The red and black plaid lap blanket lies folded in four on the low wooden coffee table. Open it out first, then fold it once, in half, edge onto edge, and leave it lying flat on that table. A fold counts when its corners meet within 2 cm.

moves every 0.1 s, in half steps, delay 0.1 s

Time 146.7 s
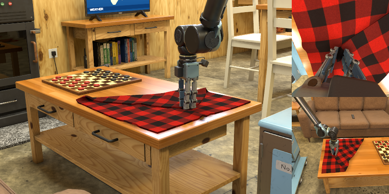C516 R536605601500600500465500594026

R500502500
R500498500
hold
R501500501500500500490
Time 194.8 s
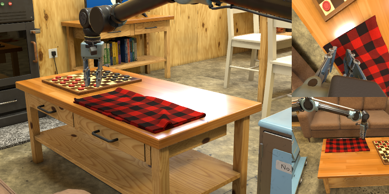C516 R447588630495600506600505496040

R571484415492484494500
R581484402490482493510
R587480394493482493500
R587482394496480496510
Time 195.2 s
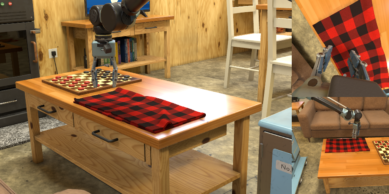C516 R462585612499600501600501507060

R587482394497480497500
R588482395497480497510
R587482394497482497500
R588484392499482499511
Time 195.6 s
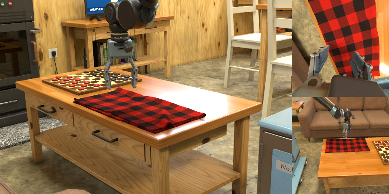C516 R482582588499600501598500522082

R588486392499482499500
R589486394499480499511
R588486395497480497500
R587488394497480497511
